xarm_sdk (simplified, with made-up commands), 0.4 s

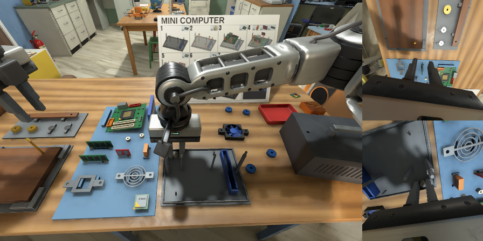R 357 -17 18, 0 0 -100, 8 100 0, 17. L 411 299 146, 0 0 -100, 97 -25 0, 28. Base. Head -6 45. Camera 121 -8 371, 71 -7 -70, -10 -100 0
right.set_servo_cartesian([356.7, -17.5, 18.0, -180.0, -0.1, 175.5])
right.set_gripper_position(133)
left.set_servo_cartesian([410.7, 298.8, 146.1, 179.9, 0.2, 75.4])
left.set_gripper_position(215)
base.move(0.0, 0.0, 0.0)
head.move(-5.6, 44.6)

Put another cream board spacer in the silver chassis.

right.set_servo_cartesian([357.1, -17.2, 33.9, -180.0, -0.1, 176.0])
